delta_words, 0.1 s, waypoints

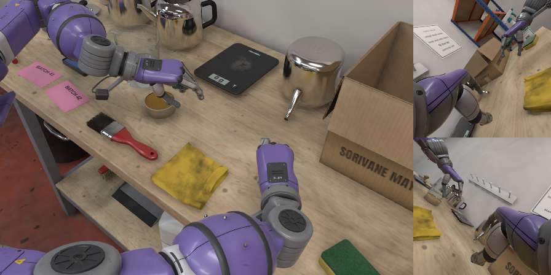R 118 581 511, 14 73 66, -4 -67 75, 40, tips 15 9 125, 15 84 125, 7 44 74, -10 40 66. L -49 568 701, 50 85 15, -86 48 15, 32, tips 15 -14 125, 15 -79 125, 6 -44 74, -10 -40 66. Camera 1572, -1 70 71, 100 1 0

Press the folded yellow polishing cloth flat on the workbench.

R right 2 near 2 tipaway 0 close 1t500500500i500500500m500499499r500500500 L away 2 tipaway 0 open 1t500500500i500500500m500500500r500500500
